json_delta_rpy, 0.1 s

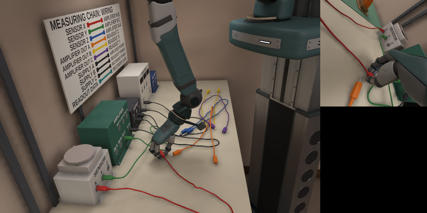R 439 -47 17, 4 -21 -98, 99 13 1, 11, tips 16 34 124, 24 61 126, 6 59 125. Base. Camera 659 647 567, -28 -85 -44, -93 35 -9

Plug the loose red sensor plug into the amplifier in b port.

{"arm": {"position": {"x": 0.3, "y": 0.1, "z": -0.6}, "grip": 0.00, "thumb": {"thumb_x": 2.1, "thumb_y": 12.3, "thumb_z": -8.5}, "index": {"index_x": -0.4, "index_y": -5.8, "index_z": -2.2}, "middle": {"middle_x": 0.0, "middle_y": -6.0, "middle_z": -3.6}}}
